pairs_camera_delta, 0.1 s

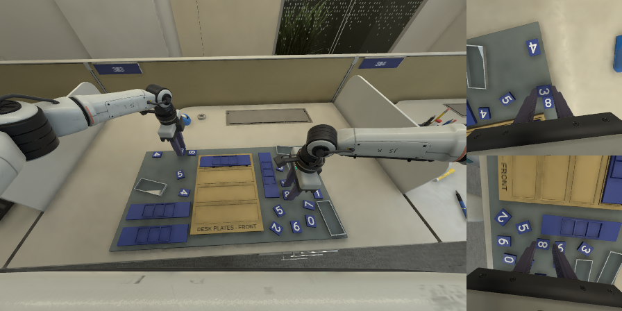R 203 126 565, 0 62 79, 2 -79 62, 43. L -231 -27 689, 0 61 79, 3 -79 61, 37. Base. Head 0 52. Camera 573, 0 -61 -79

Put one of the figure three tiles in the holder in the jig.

R: position x=+0 y=+0 z=+0 | L: position x=+20 y=-11 z=-23 rotation rx=-0.5 ry=-0.3 rz=-0.4 grip=-4 | base forward=+0 left=+0 turn_left=+0.0
